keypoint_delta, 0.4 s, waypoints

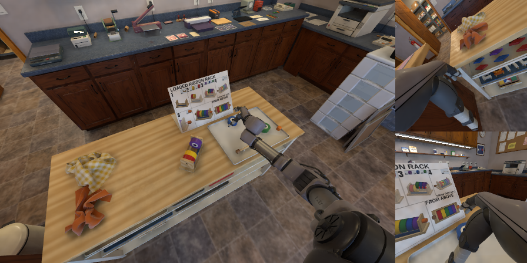R 218 663 637, -50 76 41, 44 -19 88, 96, tips 12 -24 117, 25 100 125, 5 100 126, -20 145 97, -44 122 86. L -426 721 -200, 0 100 0, 67 0 -74, 96, tips 15 12 123, 26 -105 124, 5 -106 125, -16 -106 122, -40 -102 103. Base. Head -42 52. Camera 786, 0 79 61, 100 0 0

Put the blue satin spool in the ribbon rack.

R532525523474475511501502499t500501501i500500500m500500500r500501499l500500500 L500500500 B500500500
